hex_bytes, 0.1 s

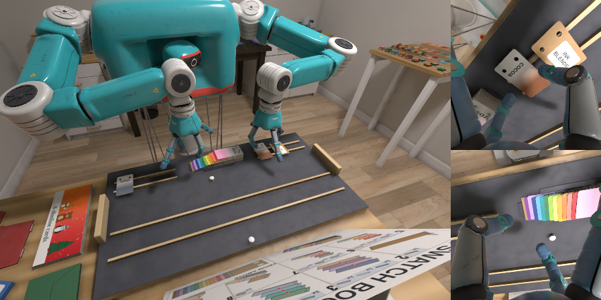R -105 399 462, 1 100 0, 80 -1 -60, 44, tips 0 -29 123, 96 0 109, 0 29 123, -95 0 109. L 124 432 536, 0 100 0, 95 0 32, 45, tips 0 29 123, 96 0 108, 0 -29 123, -96 0 108. Base. Camera 495, 0 65 76, 100 1 0

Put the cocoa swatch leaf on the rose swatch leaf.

6ED6F37FD7FC80A63AA538008008008008008008008008008008008007FF7F6800800800800A41800800800800800800800800800800800800800800800
